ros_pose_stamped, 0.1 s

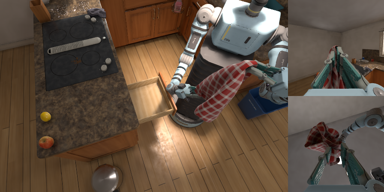R 455 -66 1229, 24 67 71, -94 34 0, 28. L 497 17 1556, 16 -95 26, -98 -17 -1, 3. Camera 923 -159 1970, -39 -20 -90, -45 89 0
right_pose: {position: {x: 0.4552, y: -0.0660, z: 1.2295}, orientation: {x: -0.221, y: 0.314, z: 0.530, w: 0.756}}
right_gripper: {position: 0.0278}
left_pose: {position: {x: 0.4969, y: 0.0170, z: 1.5561}, orientation: {x: 0.464, y: -0.394, z: 0.609, w: 0.508}}
left_gripper: {position: 0.0034}

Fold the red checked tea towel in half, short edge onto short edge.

right_pose: {position: {x: 0.4551, y: -0.0662, z: 1.2310}, orientation: {x: -0.221, y: 0.314, z: 0.529, w: 0.757}}
left_pose: {position: {x: 0.4967, y: 0.0169, z: 1.5563}, orientation: {x: 0.464, y: -0.394, z: 0.609, w: 0.509}}
left_gripper: {position: 0.0000}
